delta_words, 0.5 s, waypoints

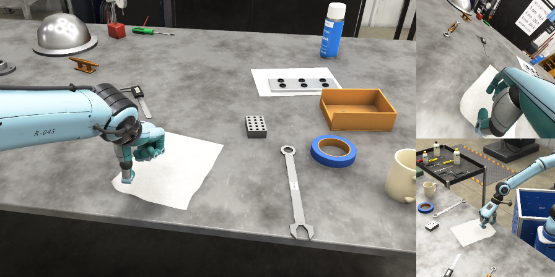R -164 561 674, -1 100 1, 17 -1 98, 25, tips 20 26 128, 20 85 129, 7 52 88, -12 47 78, -25 46 71. Camera 1500, 0 58 82, 100 0 0

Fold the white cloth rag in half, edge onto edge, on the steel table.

R left 11 down 7 near 23 tipnear 1 cw 32 open 1t500500500i500500500m500500500r500500499l501500500
